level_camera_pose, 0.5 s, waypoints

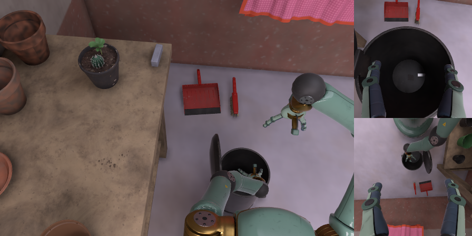R 277 700 379, 0 100 1, -99 0 11, 83, tips 0 -50 96, 0 49 97. L 319 1296 478, 1 70 71, 100 0 -2, 83, tips 0 50 96, 0 -49 97. Camera 1716, -1 86 50, 100 1 0
R569675345500600501401500511083t500500500i500500500 L580824369501570571600500498083t500500500i500500500

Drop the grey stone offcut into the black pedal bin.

R569672345500600500401500511083 L580821369501570571600500498083
